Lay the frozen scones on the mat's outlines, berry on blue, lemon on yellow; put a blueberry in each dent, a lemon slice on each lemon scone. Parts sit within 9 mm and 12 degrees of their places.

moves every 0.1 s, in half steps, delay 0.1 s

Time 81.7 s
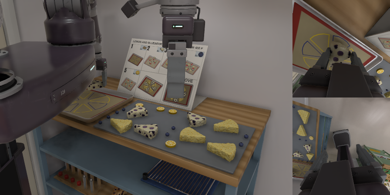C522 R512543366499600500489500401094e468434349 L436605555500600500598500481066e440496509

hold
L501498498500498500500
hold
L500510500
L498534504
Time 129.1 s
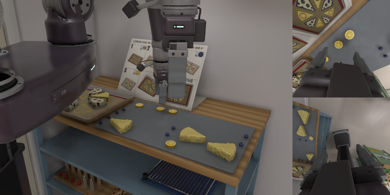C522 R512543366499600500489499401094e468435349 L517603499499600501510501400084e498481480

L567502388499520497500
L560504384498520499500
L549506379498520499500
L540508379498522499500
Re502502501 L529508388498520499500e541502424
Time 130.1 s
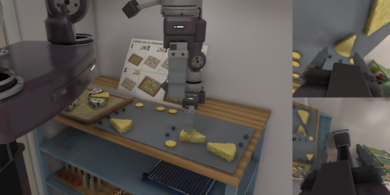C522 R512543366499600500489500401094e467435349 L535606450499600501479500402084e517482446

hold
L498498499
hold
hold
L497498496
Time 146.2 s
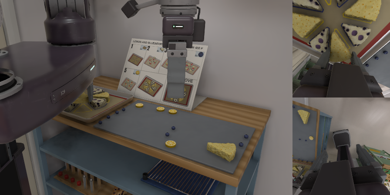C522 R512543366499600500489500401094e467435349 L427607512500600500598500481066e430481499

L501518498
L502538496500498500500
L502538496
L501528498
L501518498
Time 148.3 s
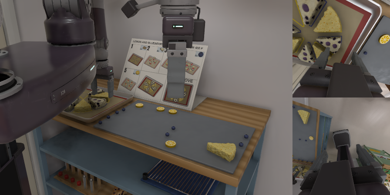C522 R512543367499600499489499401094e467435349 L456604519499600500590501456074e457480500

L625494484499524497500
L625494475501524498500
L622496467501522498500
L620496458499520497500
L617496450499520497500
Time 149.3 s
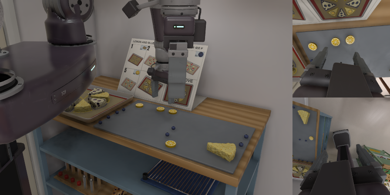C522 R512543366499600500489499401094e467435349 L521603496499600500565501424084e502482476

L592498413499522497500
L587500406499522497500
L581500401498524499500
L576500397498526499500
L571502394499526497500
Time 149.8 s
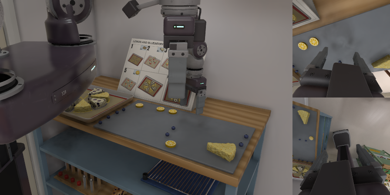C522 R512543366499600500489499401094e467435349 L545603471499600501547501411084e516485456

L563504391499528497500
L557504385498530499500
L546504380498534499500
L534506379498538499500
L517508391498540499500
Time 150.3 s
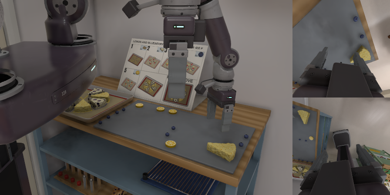C522 R512543366499600500489499401094e467435349 L561604440499600501519501402084e522490434

L502508408498538499500
L493506435498528499500
L492504461498518499500
L493502481498510499500
L496500494
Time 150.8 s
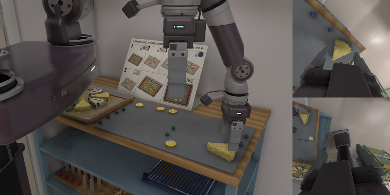C522 R512543366499600500489500401094e467435349 L561606421500600501492501400084e522491424

hold
hold
hold
hold
L496498500
hold
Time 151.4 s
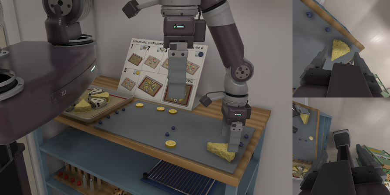C522 R512543366499600500489500401094e467435349 L561606421500600500492500400084e522491424

hold
hold
L496518498
L495538496500502500500
L497540496
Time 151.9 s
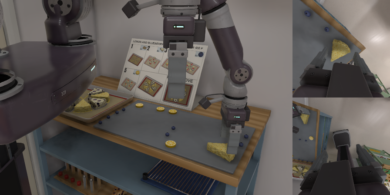C522 R512543366499600500489500401094e467435349 L561611421499600500491500400084e523495424

L498530499
L498518499
L498508499
L498502499
hold
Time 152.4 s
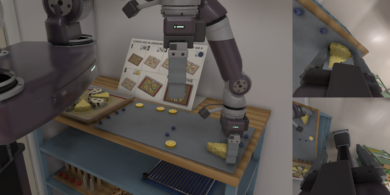C522 R512543366499600500489500401094e467435349 L561616421500600500491500400084e523500424

hold
L498498499501500498473
hold
hold
hold
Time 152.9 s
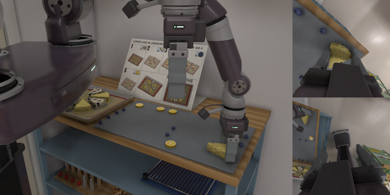C522 R512543366499600500489500401094e467435349 L561616421500600500491500400066e523500424

L497494501
L497482501
L498466499
L498454499
L498450499
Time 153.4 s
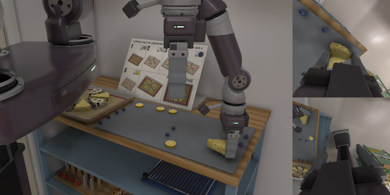C522 R512543366499600500489500401094e467435349 L561610421501600500491500400066e522494424

L498466499
hold
hold
hold
L491496520500490500500
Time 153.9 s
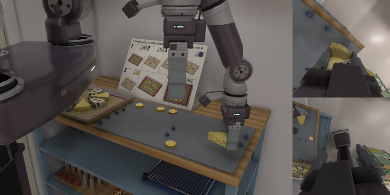C522 R512543366499600500489500401094e467435349 L561606421500600500491500400066e522491424

L479494543500480500500
L467492569500470500500
L454492591500460500500
L446492607500454500500
L440492616501454503500
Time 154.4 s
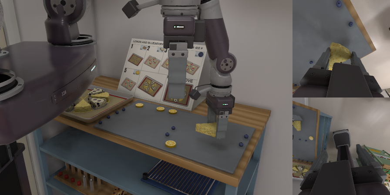C522 R512543366499600500489500401094e467435349 L551604442501600499522499403066e519485438

L436492616501458503500
L434492615502460501500
L429494612502460501500
L426496609502462501500
L422496607502464501500
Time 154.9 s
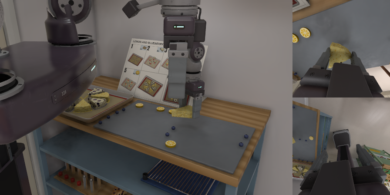C522 R512543366499600500489500401094e467435349 L534603473501600499557499418066e510481462

L419494605502466501500
L416494602502466501500
L411496597502466501500
L406498595501466503500
L405498592503468504500
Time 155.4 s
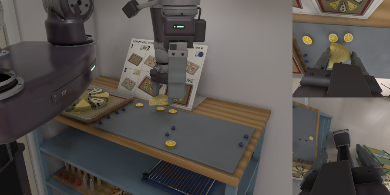C522 R512543366499600500489500401094e467435349 L510603502501600499581499441066e493481483

L402498589504468502500
L400498585502466501500
L397500581502466501500
L393500580501466503500
L390500576501464503500
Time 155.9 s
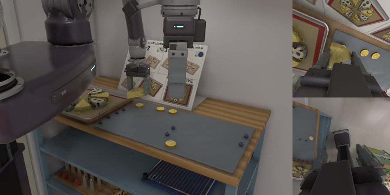C522 R512543366499600500489500401094e467435349 L483603525501600499595499469066e472483498

L388502573502462501500
L387502570502462501500
L386502567501460503500
L383504564501458503500
L382504561502456501500
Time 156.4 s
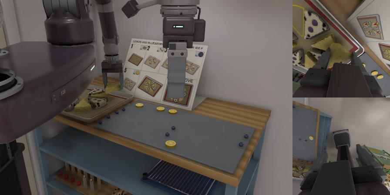C522 R512543366499600500489500401094e467435349 L452605545501600499600499507066e450490506

L382504561502452501500
L384506558501452503500
L393508548501454503500
L408506540501458503500
L436504527504468502500
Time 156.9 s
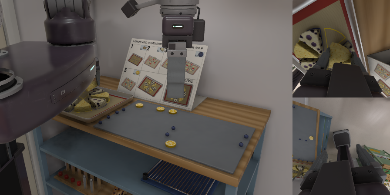C522 R512543366499600500489500401094e467435349 L422607559501600499588500548066e431505507

L461502517504480502500
L481498507502490501500
hold
hold
hold
hold
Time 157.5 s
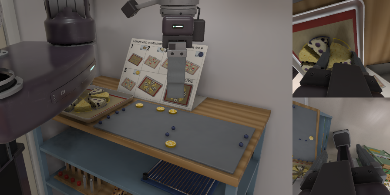C522 R512543366499600500489499401094e467435349 L417607562500600500583500556066e429508507

L501498498
L504498497
L504496497
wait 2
L501498498
L501500498
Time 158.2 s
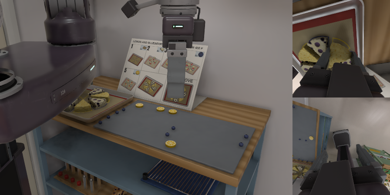C522 R512543366499600500489500401094e467435349 L417607562500600500583500556066e429508507

L501518498
L502534496
L502536496
L499526497
L499516497
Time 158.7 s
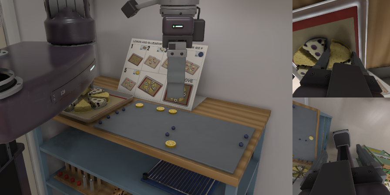C522 R512543366499600500489500401094e467435349 L417614561500600500583500556066e429517507

L501508498500500500514
L501502498499500502507
hold
hold
hold
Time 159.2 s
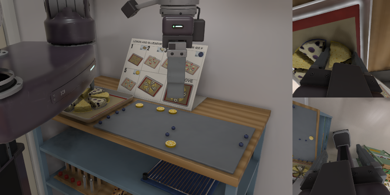C522 R512543366499600500489500401094e467435349 L417616562500600500583501556073e429519506

hold
hold
hold
L500496496
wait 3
L501476498
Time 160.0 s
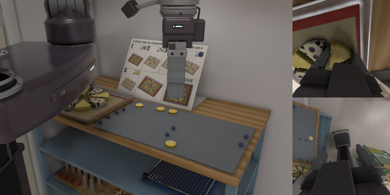C522 R512543366499600500489500401094e467435349 L417616561500600500583501556073e429518506

L503454493
L520446467
L540450435
Re500502500 L556464407e524390492
L566480390
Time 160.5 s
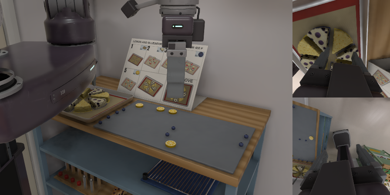C522 R512543366499600500489499401094e467435349 L425605549500600501583500556073e433493506

L569488382
L569494380498500499460
L568498382498500499460
L567502379498500499463
L565504378
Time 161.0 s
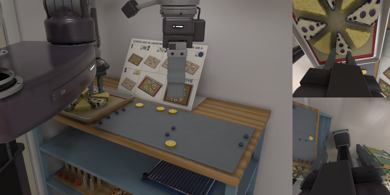C522 R512543366499600499489499401094e467435349 L444604517500600501583500556028e444479500

L561506381
L554508391
L548508403
L534504428
L520502454
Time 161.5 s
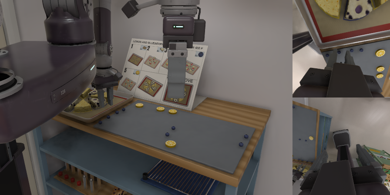C522 R512543366499600500489499401094e467435349 L457606491499600501583500556028e459480496

L509502477
hold
hold
hold
L499498497
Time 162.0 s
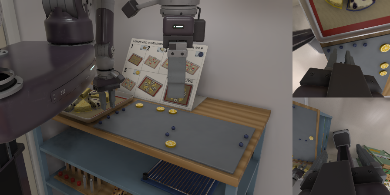C522 R512543366499600500489499401094e467435349 L459606488500600500583500556028e460480496

hold
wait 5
L498520499
L497542501
L497542501
L498532499
